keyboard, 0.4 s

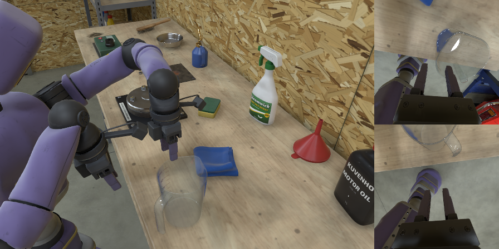R -157 465 428, 25 96 12, 40 1 -92, 22. L -47 485 539, 3 100 -6, 50 -6 -86, 34. Camera 659, 0 60 80, 100 1 0

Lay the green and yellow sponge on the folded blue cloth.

L> f16
